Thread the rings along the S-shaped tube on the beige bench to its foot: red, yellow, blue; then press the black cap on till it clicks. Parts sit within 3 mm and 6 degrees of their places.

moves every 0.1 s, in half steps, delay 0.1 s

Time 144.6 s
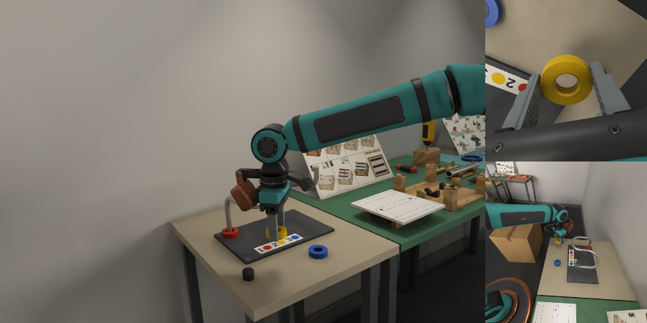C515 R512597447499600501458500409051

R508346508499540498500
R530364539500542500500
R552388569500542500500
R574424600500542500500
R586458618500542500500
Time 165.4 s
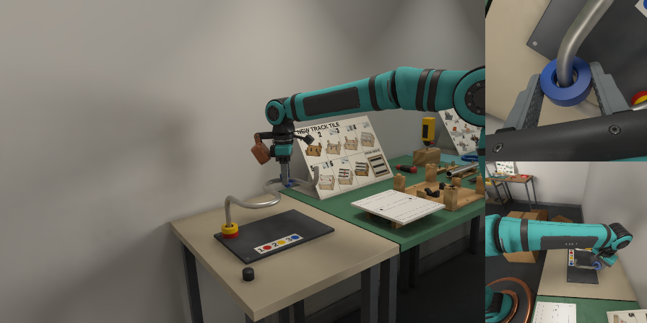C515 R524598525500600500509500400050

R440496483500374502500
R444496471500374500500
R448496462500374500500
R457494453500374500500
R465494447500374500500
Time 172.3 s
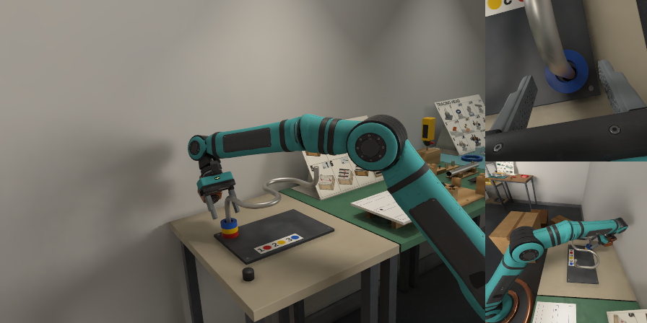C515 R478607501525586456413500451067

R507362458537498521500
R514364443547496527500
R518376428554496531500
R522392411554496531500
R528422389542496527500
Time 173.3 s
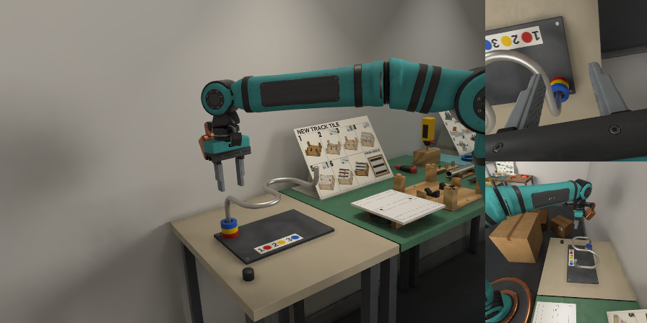C515 R488586457500600501416501445048

R526626419
R525628430499496502500
R520616441499498502500
R517596456
R511574473
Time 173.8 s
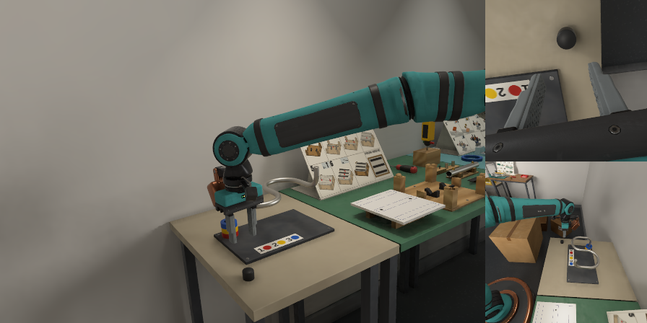C515 R492611444500600501418500443048

R506556487
R505538493
R504526498
R503516499
R503510499
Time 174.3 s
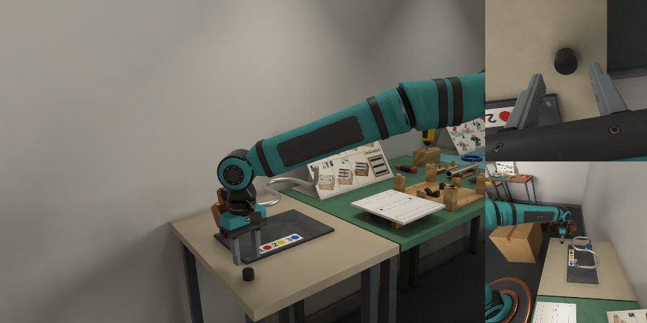C515 R493620442500600500418500443048

hold
R503500499
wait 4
R503498502
hold
hold
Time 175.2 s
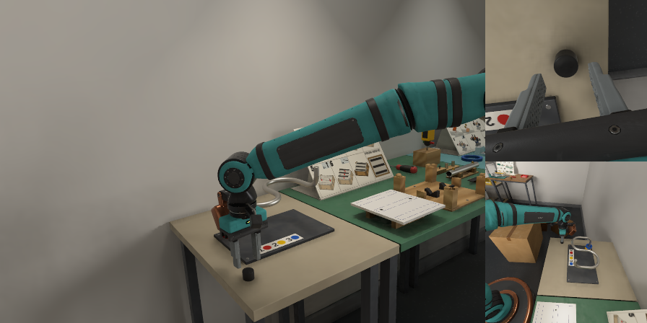C515 R493621443500600500418500443048

hold
R503508499
R503522499
R502534501
R502540501
R502534501
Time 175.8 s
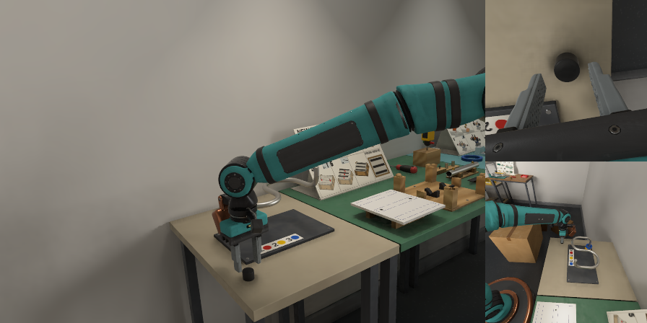C515 R493626443500600500418500443048

R503528499
R503518499
R502512501
R502506501
R500502500500500500470
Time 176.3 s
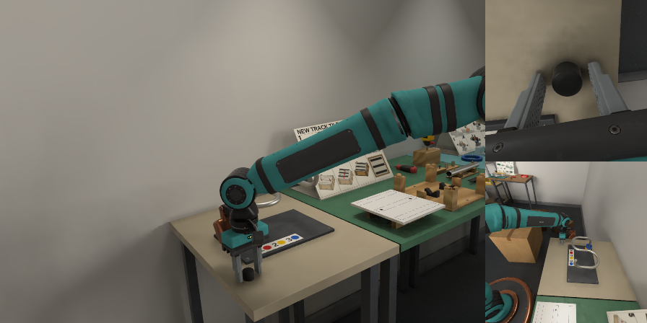C515 R493632443500600500418500443048

hold
hold
hold
R503494499
R503484499
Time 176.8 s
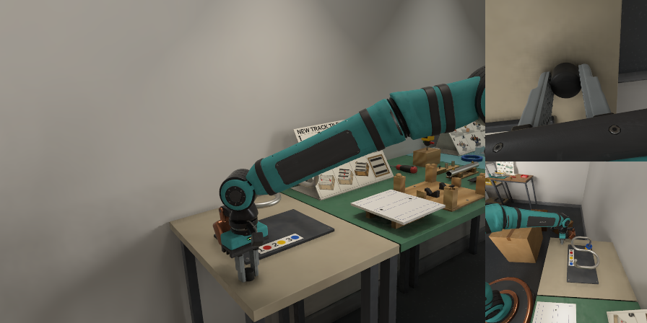C515 R493632443500600500418500443029

R503470499
R502446501
R502420501
R502386501
R504356501
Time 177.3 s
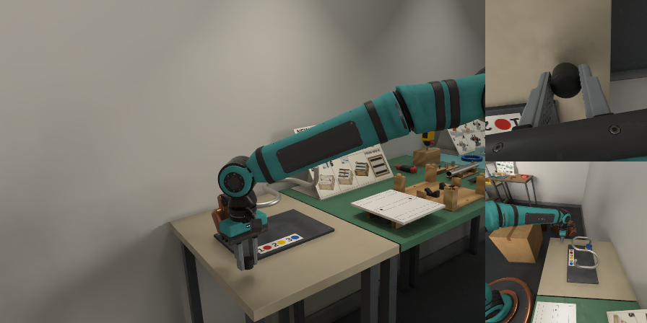C515 R493615443500600500418500443029

R504338501
R508334506
R523338520
R544348542
R572376569
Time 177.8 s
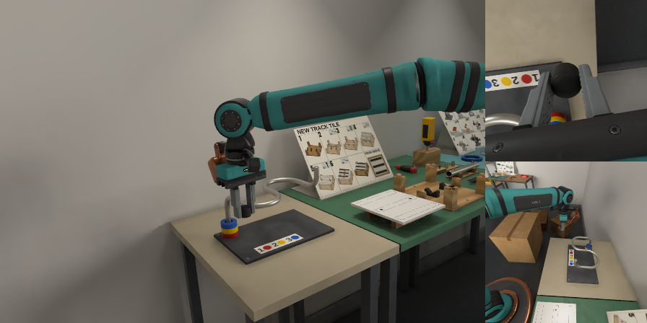C515 R496583446500600500418500443029

R594410593
R610448609
R617476616
R620492618
R622498619
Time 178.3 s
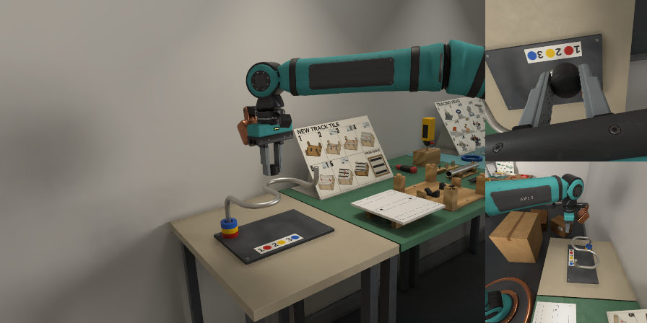C515 R522571471499600499418499443029

R620498618
R615500615
R601500600
R585502582
R563508560
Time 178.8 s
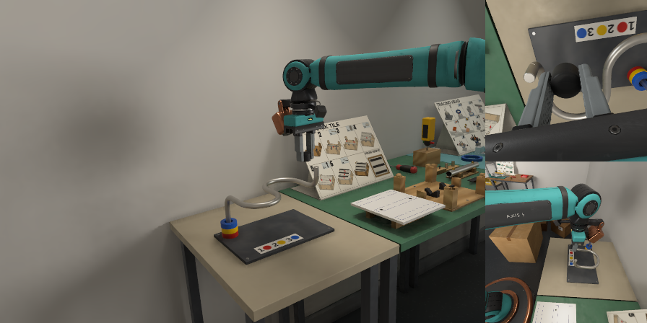C515 R543571493499600500418499443029

R544514542
R527518524
R514518512
R508514503
R503510499
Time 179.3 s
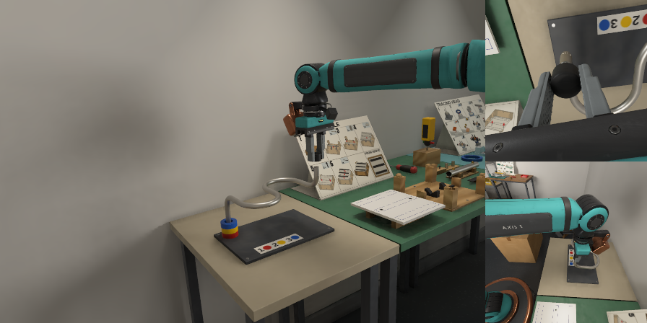C515 R549575499500600500418500443029

hold
R501502498
hold
hold
hold
hold
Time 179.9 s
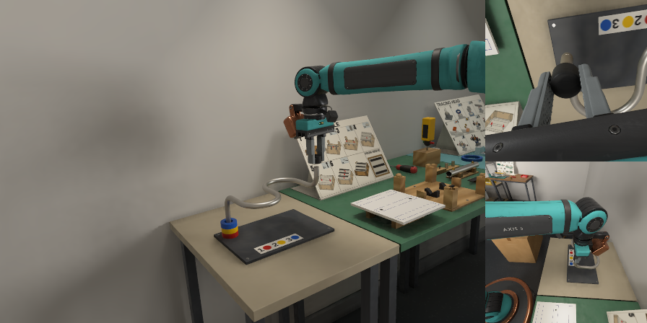C515 R549576499500600500418500443029

hold
hold
R499498497
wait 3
R502502497
R502508497
R502512497
R502514497
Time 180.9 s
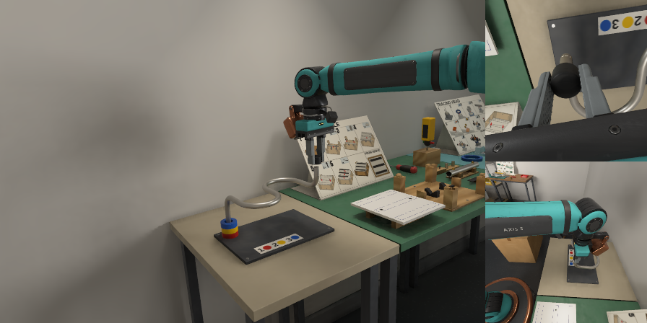C515 R549577498500600500418500443029

R501514498
R501514498
R501514498
R501518498
R501524498
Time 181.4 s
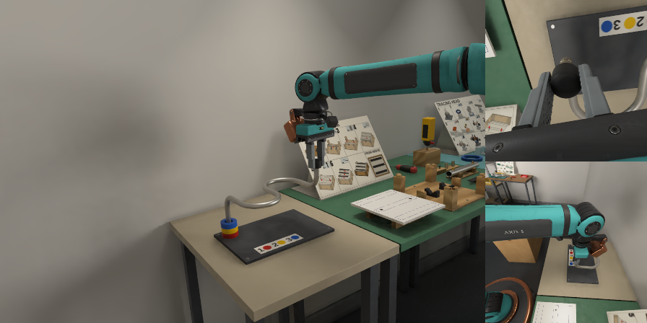C515 R549581498500600501418500443029

R501520498
R502514497
R502516497
R502518497
hold
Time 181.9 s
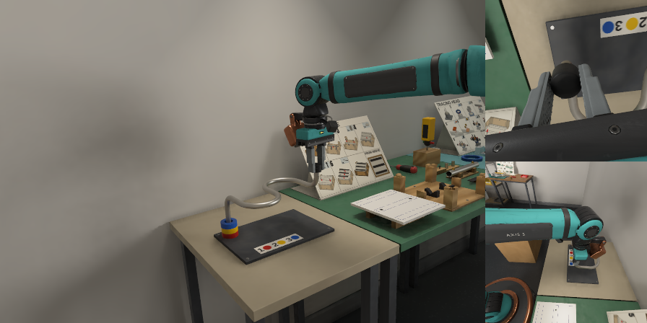C515 R549583498499600501417500444029

hold
hold
hold
R501506498
R501498498
hold
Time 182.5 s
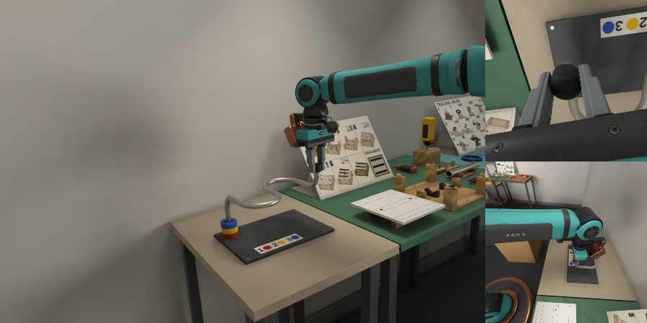C515 R549583498500600500417500444029

hold
R502496497
hold
hold
R501496498500500500522
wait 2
R501498498
R501492498
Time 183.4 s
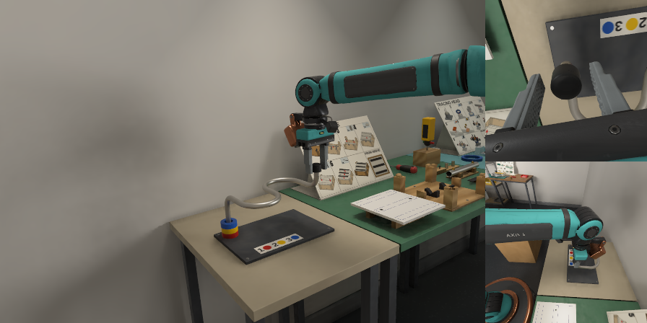C515 R549583498500600500417500444051

R502478497
R502454497500500500525
R502428497
R504410498
R503400499
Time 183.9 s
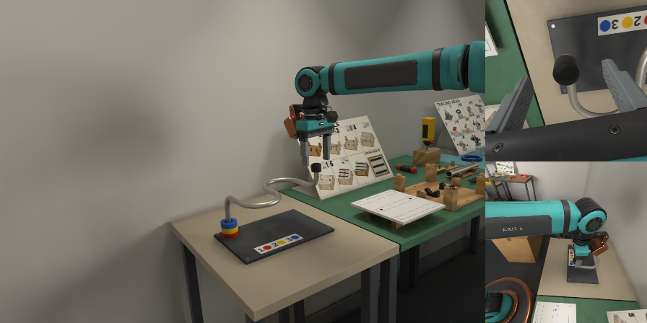C515 R549572498500600500417500444076

R500410500
R500430500
R501458498
R501478498
hold
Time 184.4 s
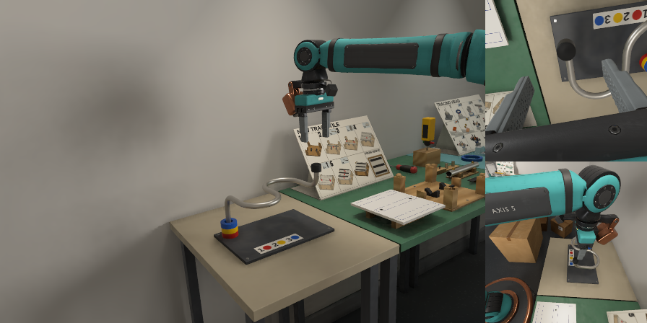C515 R549558498500600500417500444076

hold
hold
hold
hold
hold
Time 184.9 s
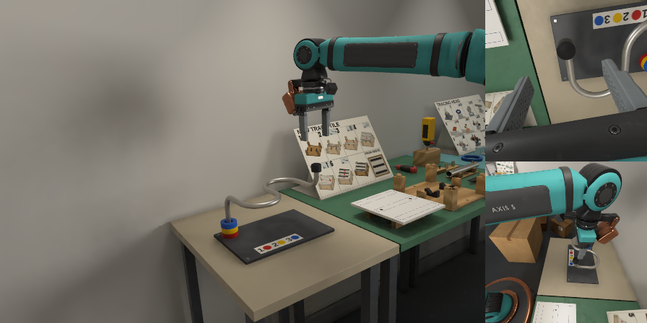C515 R549558498500600500417500444076

hold
hold
hold
hold
hold
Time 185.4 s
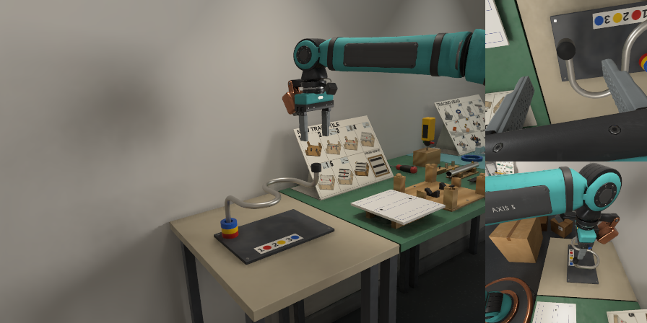C515 R549558498500600500417500444076

done
